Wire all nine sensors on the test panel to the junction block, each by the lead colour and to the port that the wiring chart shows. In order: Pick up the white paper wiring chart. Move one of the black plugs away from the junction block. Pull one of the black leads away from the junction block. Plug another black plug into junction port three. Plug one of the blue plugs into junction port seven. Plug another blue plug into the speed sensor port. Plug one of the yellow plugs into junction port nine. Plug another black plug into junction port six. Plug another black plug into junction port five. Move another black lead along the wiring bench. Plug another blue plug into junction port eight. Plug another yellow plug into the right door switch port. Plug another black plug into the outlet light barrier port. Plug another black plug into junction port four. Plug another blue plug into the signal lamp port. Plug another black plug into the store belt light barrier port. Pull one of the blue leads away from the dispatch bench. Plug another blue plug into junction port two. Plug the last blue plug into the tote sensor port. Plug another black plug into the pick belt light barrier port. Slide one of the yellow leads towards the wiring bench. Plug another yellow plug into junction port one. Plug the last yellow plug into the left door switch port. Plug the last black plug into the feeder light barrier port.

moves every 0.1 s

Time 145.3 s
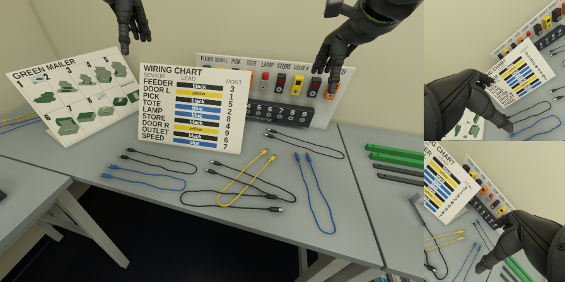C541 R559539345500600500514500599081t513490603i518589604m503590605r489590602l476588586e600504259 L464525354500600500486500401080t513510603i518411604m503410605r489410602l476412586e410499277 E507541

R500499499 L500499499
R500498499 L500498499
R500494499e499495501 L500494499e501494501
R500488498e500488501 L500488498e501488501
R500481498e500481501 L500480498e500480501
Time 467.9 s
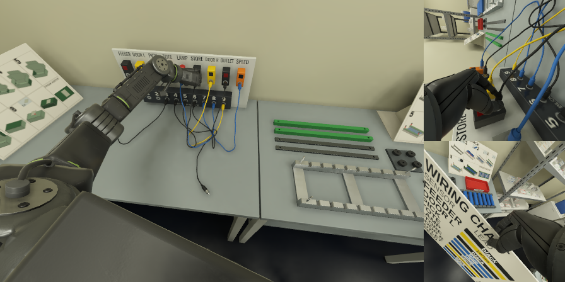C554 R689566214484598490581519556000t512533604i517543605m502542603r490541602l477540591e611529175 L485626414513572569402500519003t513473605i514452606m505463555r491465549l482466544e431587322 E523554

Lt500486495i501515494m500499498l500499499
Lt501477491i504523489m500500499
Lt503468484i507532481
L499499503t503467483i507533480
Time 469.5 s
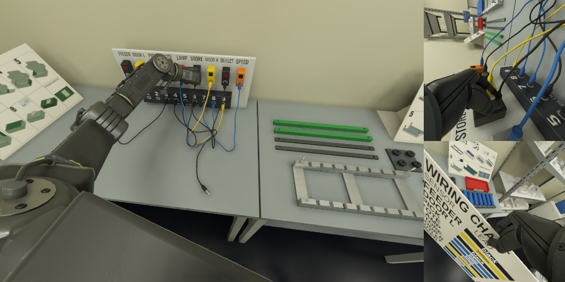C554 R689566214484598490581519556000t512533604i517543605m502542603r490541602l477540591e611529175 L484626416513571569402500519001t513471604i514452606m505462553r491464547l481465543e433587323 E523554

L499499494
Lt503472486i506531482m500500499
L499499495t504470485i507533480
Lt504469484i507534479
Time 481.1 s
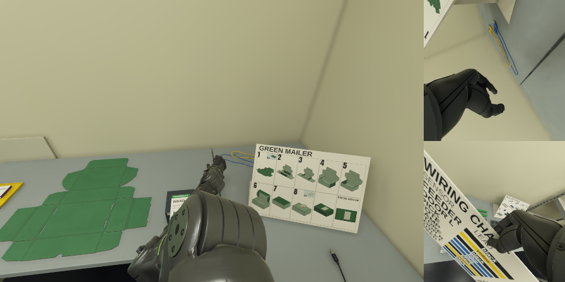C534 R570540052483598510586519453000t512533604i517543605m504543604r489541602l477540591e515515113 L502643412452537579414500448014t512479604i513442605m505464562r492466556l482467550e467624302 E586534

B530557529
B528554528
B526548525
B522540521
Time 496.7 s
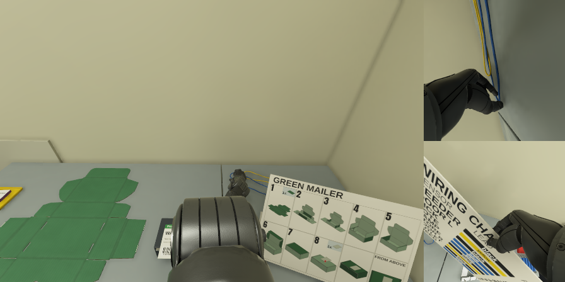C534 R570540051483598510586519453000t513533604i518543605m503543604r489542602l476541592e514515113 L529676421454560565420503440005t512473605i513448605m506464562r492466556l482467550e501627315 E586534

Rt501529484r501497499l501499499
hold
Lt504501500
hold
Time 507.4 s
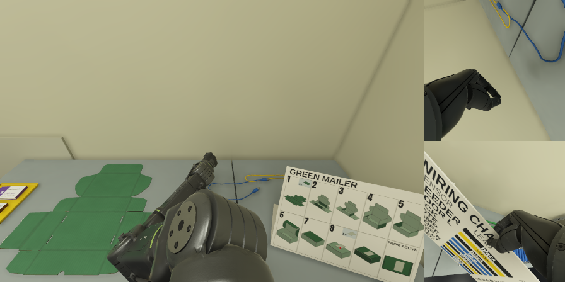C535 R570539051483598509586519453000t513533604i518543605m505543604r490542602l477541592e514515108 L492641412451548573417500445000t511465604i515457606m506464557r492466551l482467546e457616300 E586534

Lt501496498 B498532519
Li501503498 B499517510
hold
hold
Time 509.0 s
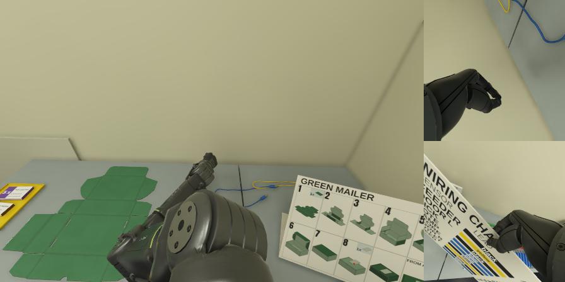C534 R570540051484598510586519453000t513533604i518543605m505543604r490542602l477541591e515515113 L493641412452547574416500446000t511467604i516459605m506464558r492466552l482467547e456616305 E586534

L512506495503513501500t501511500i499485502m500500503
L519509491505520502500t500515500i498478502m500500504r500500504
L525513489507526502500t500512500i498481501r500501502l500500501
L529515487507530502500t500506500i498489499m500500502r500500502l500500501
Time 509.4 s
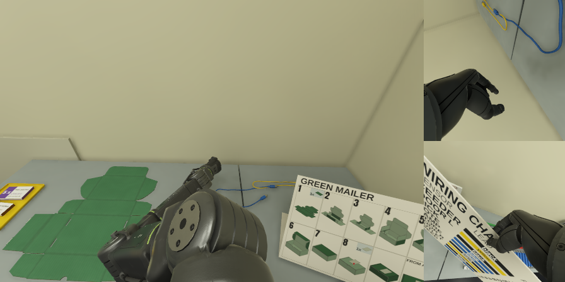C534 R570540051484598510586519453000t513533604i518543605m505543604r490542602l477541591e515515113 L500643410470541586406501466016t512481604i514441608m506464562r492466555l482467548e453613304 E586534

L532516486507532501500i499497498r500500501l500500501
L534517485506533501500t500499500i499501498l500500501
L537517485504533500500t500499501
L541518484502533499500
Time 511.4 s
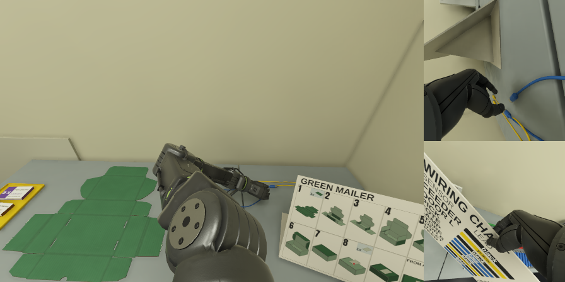C534 R570540051484598510586519453000t514534604i518544605m503543604r490542602l477540591e515515113 L558665388550567555424503565013t513479604i513442606m506464562r492466556l482467550e475586348 E586534

L500502501
Rt503530483i497478487m501496498l499500500 L502509504500501500500
L503516506500502500500
L504520507
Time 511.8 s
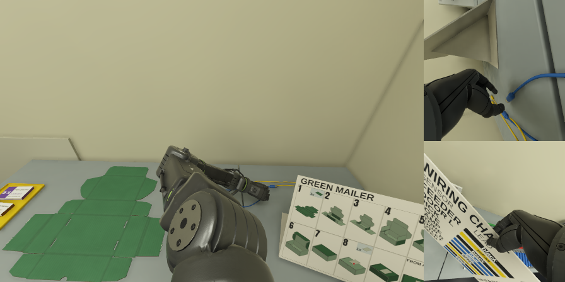C534 R570540051484598510586519453000t513534604i518544605m504543604r490542602l476540591e515515113 L559669389551567555425503566013t513479604i513442606m506464562r492466556l482467550e477588348 E586534

L503521505
L502519504
Rl501499500 L500516502
hold
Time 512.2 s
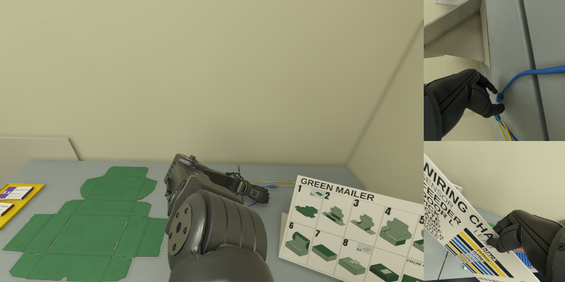C534 R570540051483598510586519453000t513534604i518544605m504543604r490542602l477540591e515515113 L559675390551567554425503566013t513479604i513442606m506464562r492466556l482467550e482594347 E586534

L499505500
hold
hold
hold
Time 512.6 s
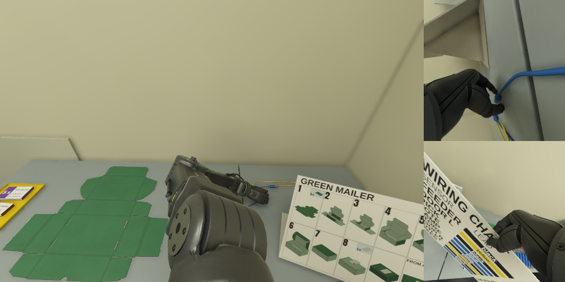C534 R570540051483598510586519453000t513534604i518544605m504543604r490542602l477540591e515515113 L560676390551567554425503566013t512479604i513442606m506464562r492466556l482467550e483595346 E586534

hold
Lt501500500
L499499500
hold
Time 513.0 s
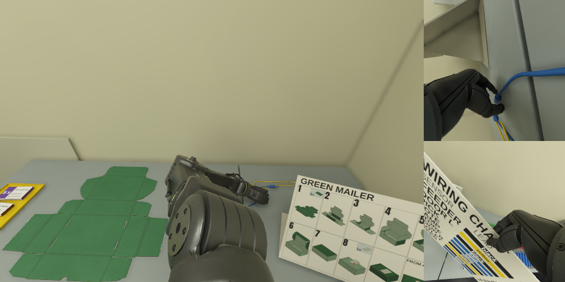C534 R570540051483598510586519453000t513534604i518544605m504543604r490542602l477540591e515515113 L559676390551567554425503566013t512479604i513442606m506464562r492466556l482467550e482595346 E586534

hold
hold
Lt500496500i500505500
Lt500495500i500506500
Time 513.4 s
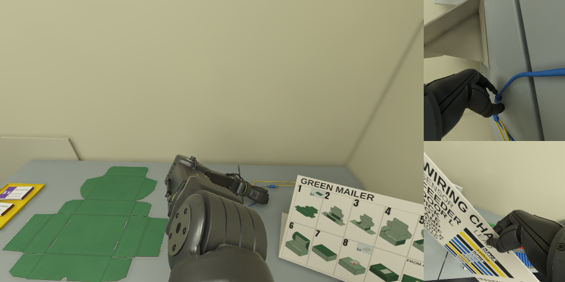C534 R570540051483598510586519453000t513534604i518544605m504543604r490542602l477540591e515515113 L559676390551567554425503566011t513477604i513444606m506464562r492466556l482467550e482595346 E586534

Rt502530483m500495497l501499499 Li500506500
Lt500496500i500506500
Lt500496500i501506500
Lt500499500i500503499
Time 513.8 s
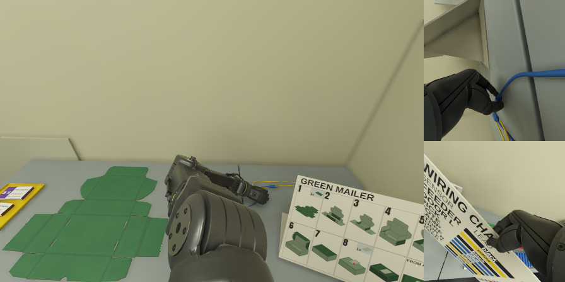C534 R570540051483598510586519453000t513534604i518544605m504543604r490542602l477540591e515515113 L559675390551567554425503566005t513474605i513449606m506464562r492466556l482467550e482595346 E586534

Lt500495498i501507497m500500499r500500499
Lt501490497i502511496m500500498r500500497l501500498
Lt501486495i502513495m500500497
Li502512496m500500497
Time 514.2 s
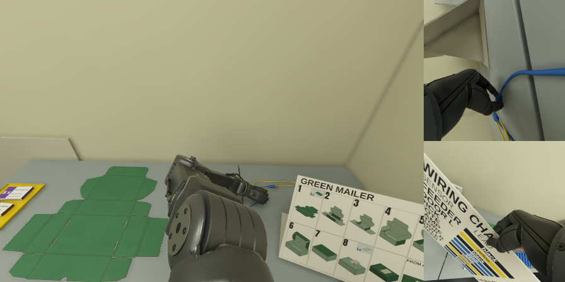C534 R570540051483598510586519453000t513534604i518544605m504543604r490542602l477540591e515515113 L559676390551567554425503566003t513473604i513452605m506464560r492466553l482467548e482595346 E586534

Lm500500497r500500498l500500498
Lm500500497r500500498
Li502513495r500500498l500500498
Lm500500497r500500498l500500498
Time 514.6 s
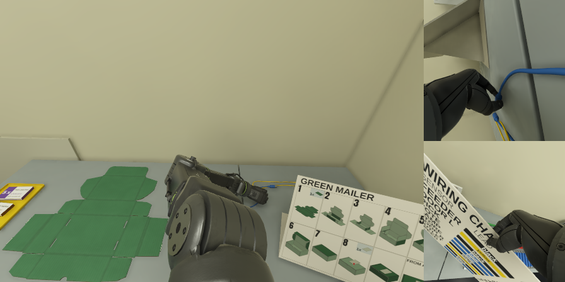C534 R570540051483598510586519453000t513534604i518544605m504543604r490542602l477540591e515515113 L559676390551567554425503566002t513472604i513451605m506463557r492466551l482467546e482595346 E586534

hold
L499498500m500500498r500500498l500499498
L499489501m500500498r500499498
L499479501
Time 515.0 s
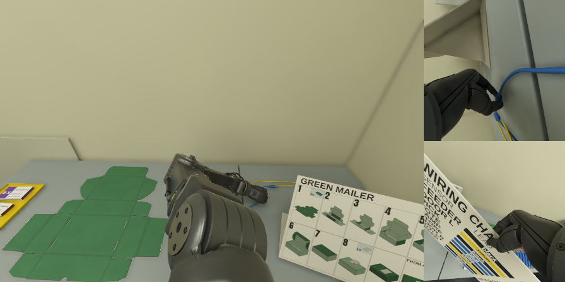C534 R570540051483598510586519453000t513534604i518544605m504543604r490542602l477540591e514515113 L559674390551567555425503566002t513472604i513451605m506463554r492466549l482466544e482594347 E586534

L499472501
L500472500m500499499r499499499l500499499
L500481500
L500490500
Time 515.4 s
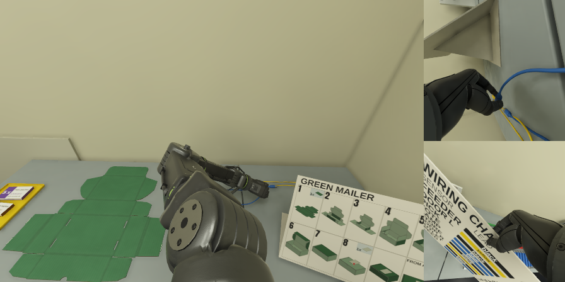C534 R570540051484598510586519453000t513534604i518544605m504543604r490542602l477540591e515515113 L560665390551567554425503566003t513472604i513451605m506462553r491465548l482465543e478586349 E586534

hold
hold
hold
L493489501501501498500
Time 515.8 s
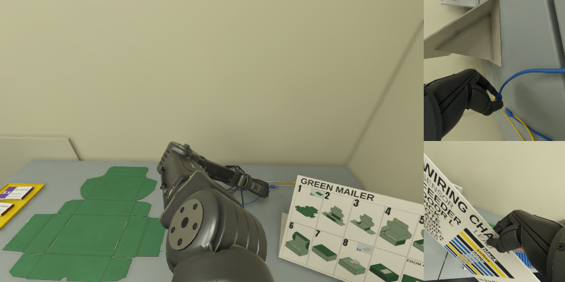C534 R570540051483598510586519453000t513534604i518544605m504543604r490542602l477540591e515515113 L559665390551567554425503566003t513472604i513451605m506462553r491465547l482465543e478586349 E586534

L486478502503501497500
L477464503505502496500
L472455504506502494500e461481488
L469448505507502493500e452493476
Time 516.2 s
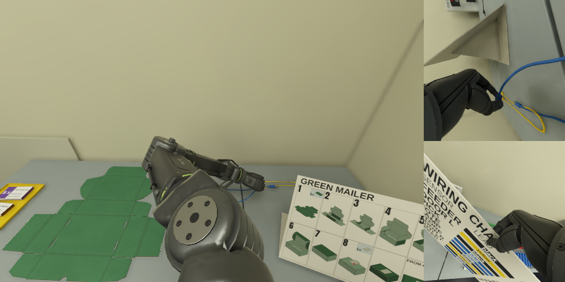C534 R570540051484598510586519453000t513534604i518544605m504543604r490542602l477540591e514515113 L552653391555561557427503568003t513472604i513451605m506462553r491465547l482465543e469580348 E586534

L468445506508502493500e450506466
L467444507508502493500e454513462
L466445506508501493500e461513463
L467446506508501493500e468511466
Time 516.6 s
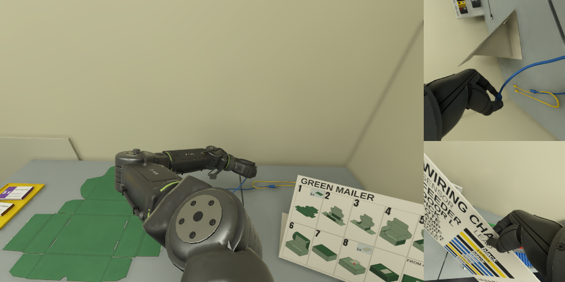C534 R570540051484598510586519453000t513534604i518544605m504543604r490542602l477540591e515515113 L542633393561551560428503570003t513472604i513451605m506462553r491465547l482465543e454582337 E586534

L469445505508502493500e474510469
L471445505508502493500e480513471
L472444505508502493500e486517473
L474445504508502492500e493522476
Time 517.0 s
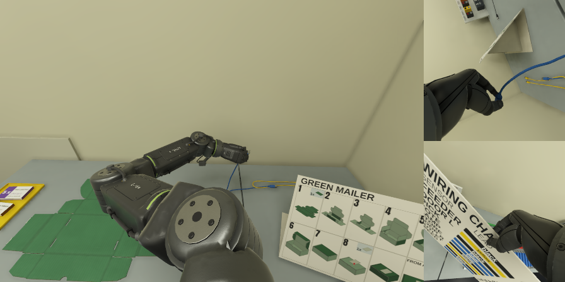C534 R570540051484598510586519453000t513534604i518544605m504543604r490542602l477540591e515515113 L533614394566541563430502572003t513472604i513451605m506462553r491465547l482465543e446585327 E586534

Rt501530483r500498500l500499500 L476446503507502492500e499525480
L478449503507502493500e504525486
L480451503507502493500e507523491
Rr501497499l501500500 L482452503507502493500e510521496
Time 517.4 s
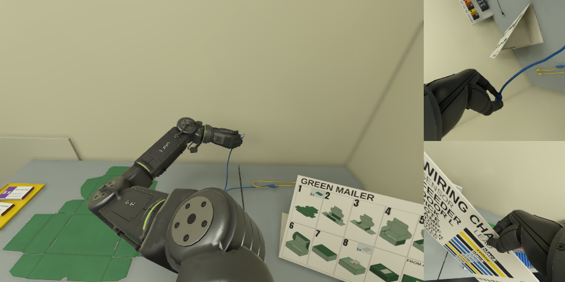C534 R570540051484598510586519453000t513534604i518544605m504543604r489542603l477540591e515515113 L526596395570530564432501574003t513472604i513451605m506462553r491465547l482465543e446592322 E586534

L483453503506501493500e512518500
L484452502506501493500e510511503
L485452502506501493500
L486452501506502493500
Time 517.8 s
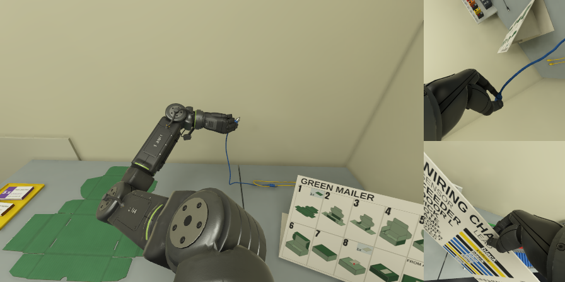C534 R570540051484598510586519453000t513534604i518544605m504543604r490542603l477541592e515515113 L521581395573521565433501574003t513472604i513451605m506462553r491465547l482465543e449596322 E586534

L486451501506502493500
L487451501507502493500
L488451501507502493500
L489451501507502493500
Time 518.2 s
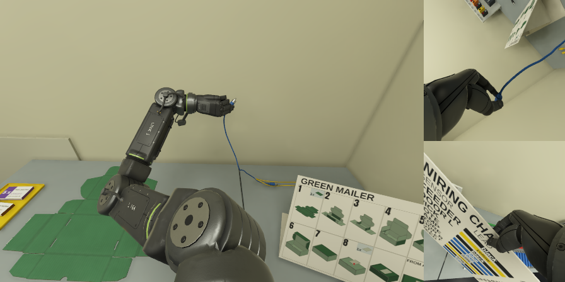C534 R570540051484598510586519453000t513534604i518544605m504543604r490542603l477541592e515515113 L516562395576509564436501576003t513472604i513451605m506462553r491465547l482465543e449593325 E586534

L489452501506502493500
L490457501505501494500
L491465501505501495500
L495477501
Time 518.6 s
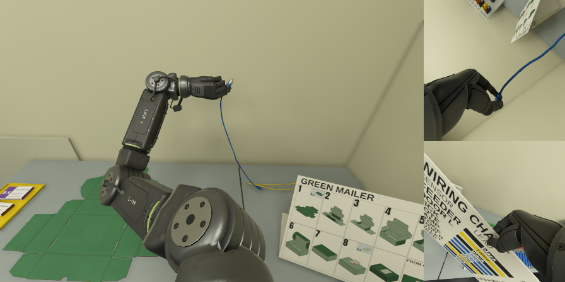C534 R570540051484598510586519453000t513534604i518544605m504543604r490542603l477541592e515515113 L513549396577501563437500577003t513472604i513451605m506462553r491465547l482465543e449588329 E586534

hold
hold
L500500501500500499500
hold
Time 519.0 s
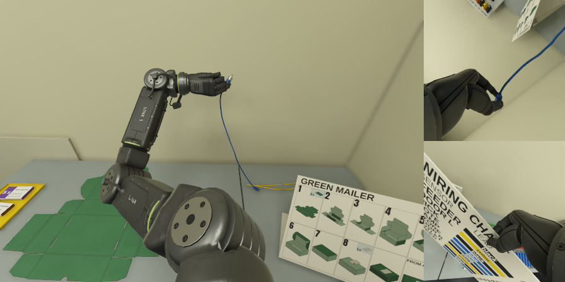C534 R570540051484598510586519453000t513534604i518544605m504543604r490542603l477541592e515515113 L512546395578498563437500578003t513472604i513451605m506462553r491465547l482465543e449587330 E586534

hold
hold
hold
hold
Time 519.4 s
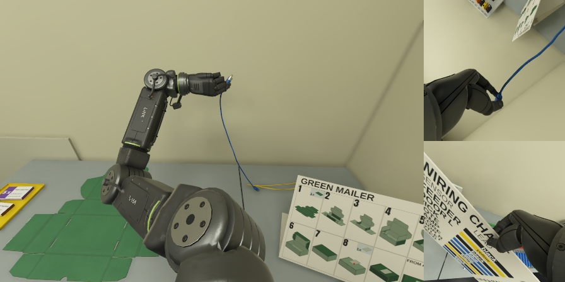C534 R570540051484598510586519453000t513534604i518544605m504543604r490542603l477541592e515515113 L512546395578498563437500578003t513472604i513451605m506462553r491465547l482465543e449587330 E586534

hold
B500499499
B499493496
B497484490
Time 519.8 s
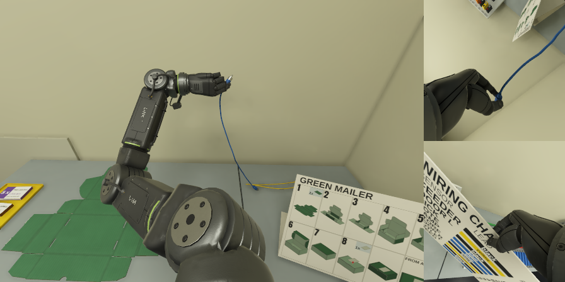C535 R570539051483598509586519453000t513534604i518544605m504543604r490542603l477541592e515515112 L512547395578499563437501578003t513472604i513451605m506462553r491465547l482465543e449587329 E586534

B495473484
Ri497479488r500496498l500498499 B493464478
B492455472
B490448468
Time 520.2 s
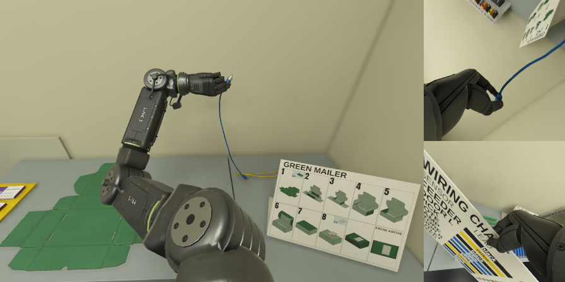C534 R570540051484598510586519453000t513534604i518544605m504543604r489541602l477540591e517516115 L512546395578498563437501578003t513472604i513451605m506462553r491465547l482465543e448587331 E586534

B489443465
B488440462
B487438461
B487437461
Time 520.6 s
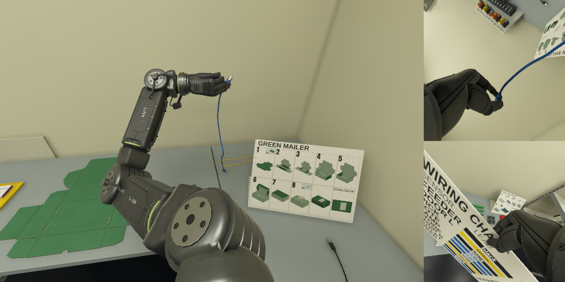C534 R570540051483598510586519453000t513534604i518544605m504543604r489541602l477540591e514515113 L512546395578498563437500578003t513472604i513451605m506462553r491465547l482465543e449587330 E586534

Rr501495498l501500500 B488439462
B489443464
B489448468
B491454472
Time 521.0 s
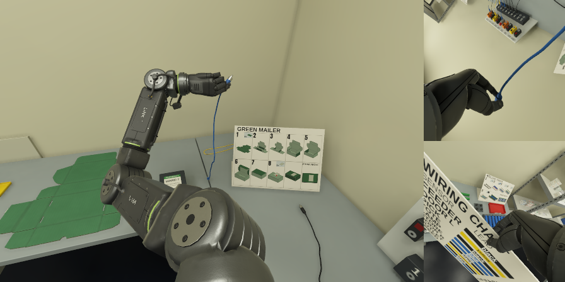C534 R570541052484598510586519453000t513534604i518544605m504543604r489541602l478540591e516515117 L512546396578498563437500578003t513472604i513451605m506462553r491465547l482465543e448588333 E586534

B493463477
B495472483
B497482489
hold
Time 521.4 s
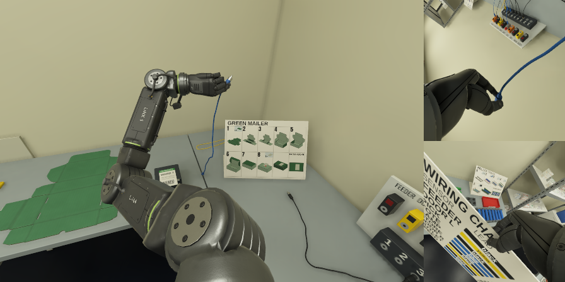C534 R570540052484598510586519453000t513534604i518544605m504543604r489541602l478540591e515515115 L512546396578498563437500578003t513472604i513451605m506462553r491465547l482465543e450587331 E586534

hold
hold
hold
Lt499489497r500499499
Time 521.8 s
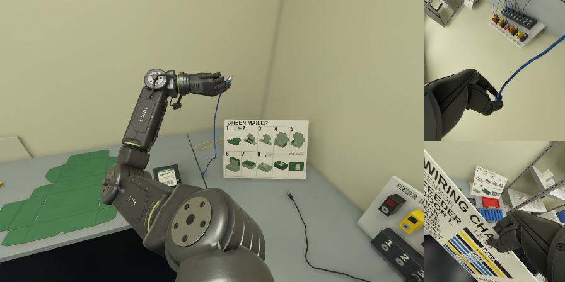C534 R570539051484598510586519453000t513534604i518544605m504543604r489541603l477540591e515515112 L512546395578498563437501578003t513472604i513451605m506462553r491465547l482465543e449587329 E586534

hold
Rl499500500
hold
hold
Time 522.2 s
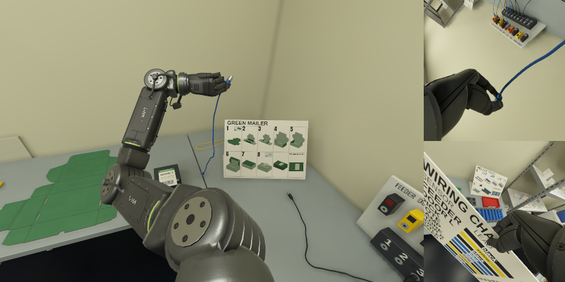C534 R570540051484598510586519453000t513534604i518544605m504543604r489541603l477540591e515515113 L512546396578498563437500578003t512473604i513451605m506462553r491464547l482465543e449587330 E586534

Lt501488496
hold
hold
hold
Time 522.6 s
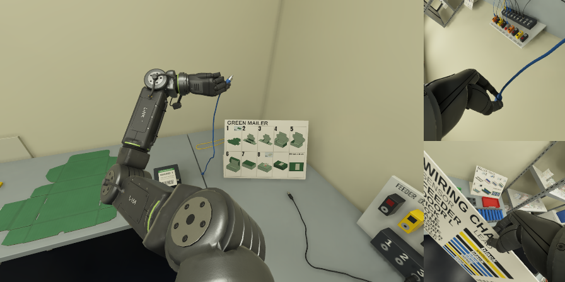C534 R570540051484598510586519453000t513534604i518544605m504543604r489541603l476540591e515515113 L512546395578498563437500578003t512472604i513451605m506462553r491464547l482465543e449587330 E586534

L504492498501500499500
Ri497478487r502494497l501500500 L508484496
L513477493502501498500
L516475491
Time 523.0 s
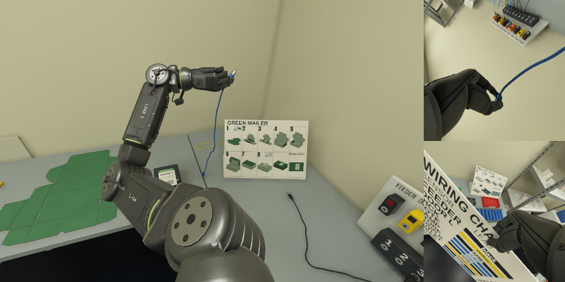C534 R570540051484598510586519453000t513534604i518544605m504543604r490541603l477541591e515515113 L515540394578496563437500578003t512472604i513451605m506462553r491464547l482465543e450586331 E586534

L520477489502502498500e508497510
Rr500495498 L524480486e512502511
L529487483501503499500e513506510
L534494481500504499500e515509509
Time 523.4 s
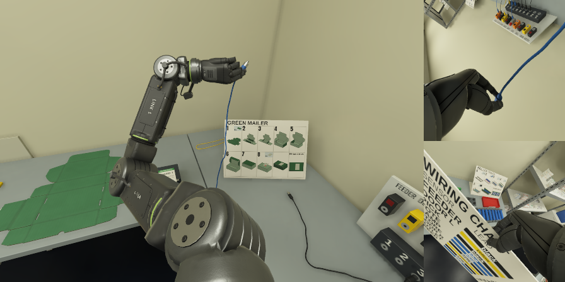C534 R570540051484598510586519453000t513534604i518544605m504543604r489541603l477541591e515515113 L524534388579495561439500579003t512472604i513451605m506462553r491464547l482465543e453585334 E586534

L537501479500505500500e517512508
L537505479500505500500
L537507479500505501500
L537508479499505501500
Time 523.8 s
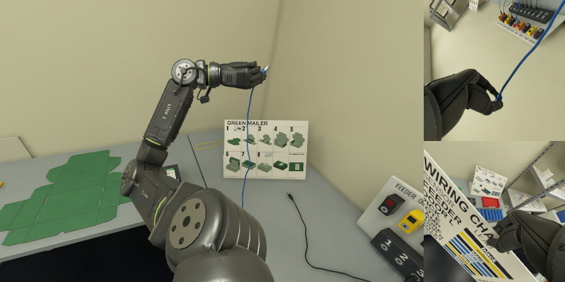C534 R570540051484598510586519453000t513534604i518544605m504543604r489541603l477541591e515515113 L535536382582495557443500582003t513472604i513451605m506462553r491464547l482465543e457589336 E586534

L536511478499505501500
L535515478499505502500
L534522478499506503500
L534529477498506504500
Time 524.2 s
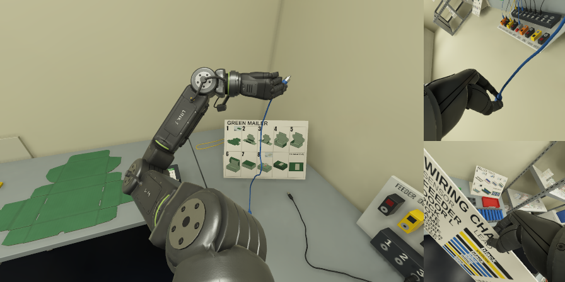C534 R570540051484598510586519453000t513534604i518544605m504543604r489541603l477541591e515515113 L549542373586498551449499586003t513472604i513451605m506462553r491464547l482465543e459590337 E586534

L533538476497506505500t502488496
L531546475497506506500
L529552476497506506500
L527555476497506507500
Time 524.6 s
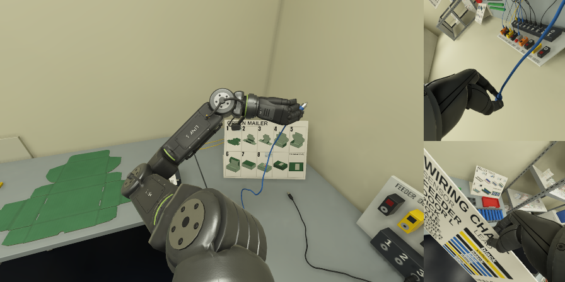C534 R570540051484598510586519453000t513534604i518544605m504543604r489541603l477541591e514515113 L559555365589504546454499589003t514472604i513451605m506462553r491464547l482465543e458593335 E586534

L526556476496506507500
L526557476496506508500
Rt501530483r502494497 L526557477496505508500
L526557477497505508500
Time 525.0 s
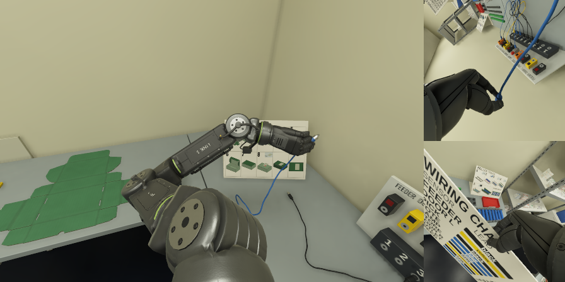C534 R570540051484598510586519453000t513534604i518544605m504543604r489541603l477541591e514515113 L569577355591514540460499592003t514472604i513451605m506462553r491464547l482465543e459596333 E586534

L526556477497505508500
L526556476497506508500
L527556476496505508500
L528555476496505509500
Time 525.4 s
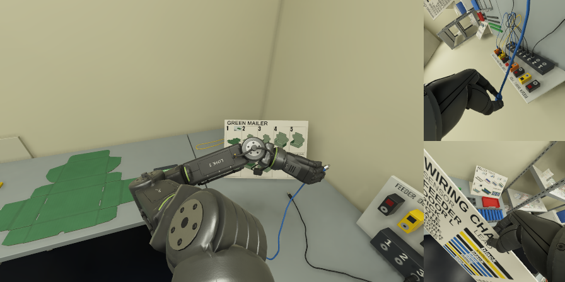C534 R570540051483598510586519453000t513534604i518544605m504543604r490541603l477541591e514515113 L579596346591523534466500594003t514472604i513451605m506462553r491464547l482465543e462598334 E586534

L530554475496504510500
L531553475496504510500
L532552474496503511500
L533552474496503512500
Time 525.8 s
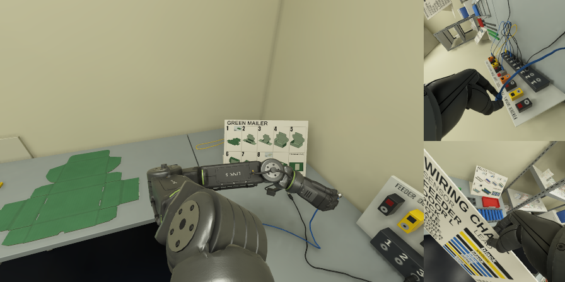C534 R570540051483598510586519453000t513534604i518544605m504543604r490541603l477541591e514515113 L590614337589535528470500595003t514472604i513451605m506462553r491464547l482465543e470597340 E586534

L535551473496502513500
L537550472496502513500
L538548472496501514500
L538547474496501514500
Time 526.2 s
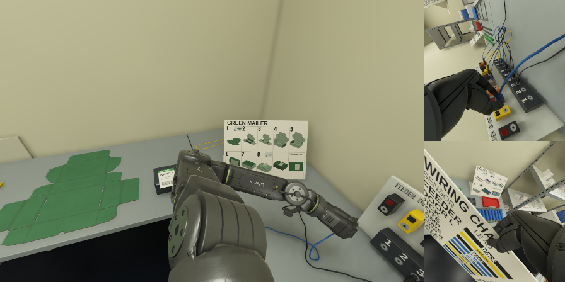C534 R570540051483598510586519453000t513534604i518544605m504543604r490541603l477541591e514515113 L603632326584549524471501596003t514472604i513451605m506462553r491464547l482465543e487591349 E586534

L537546476496500515500e558513500
Rr501493496 L538545475496500515500
L540544473496500515500
L542543474496500514500t499488496
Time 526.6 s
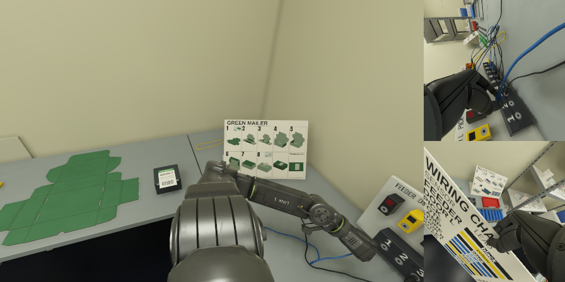C534 R570540051483598510586519453000t513534604i518544605m504543604r489540602l477541591e514515113 L616648317574564522471500596003t514472604i513451605m506462553r491464547l482465543e505599346 E586534

L542539480496500512500
L541533487497500509500
L539527496498500506500
L536522502499500504500
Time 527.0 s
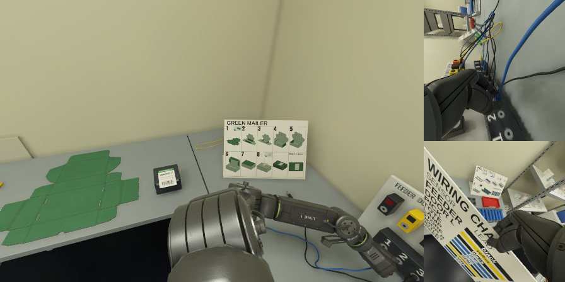C534 R570540051483598510586519453000t513534604i518544605m504543604r489540602l477541591e514515113 L629659313567571520472500596003t513472604i513451605m506462553r491464547l482465543e522609335 E586534

L532518507
L527514508
L517508506
L508504504
